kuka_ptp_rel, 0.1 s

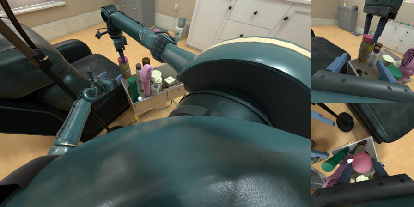R joints 72 32 -45 47 54 -103 123, 608 -368 205, 0 0 -100, 89 -46 0, 55. L joints 46 -12 -54 54 67 -20 142, 569 -253 169, 45 -86 -25, -88 -47 0, 87. Torso joints 164. Camera 76 -54 570, 37 -43 -83, -76 -65 0

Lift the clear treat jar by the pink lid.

R: PTP_REL {A1 0.22, A2 0.06, A3 -1.18, A4 3.24, A5 1.69, A6 -1.30, A7 3.28}
R: GRIP(45.6)
L: PTP_REL {A1 -0.09, A2 -0.05, A3 -0.12, A4 -0.36, A5 0.75, A6 0.28, A7 -0.83}
SET_torso({t1 2.6})
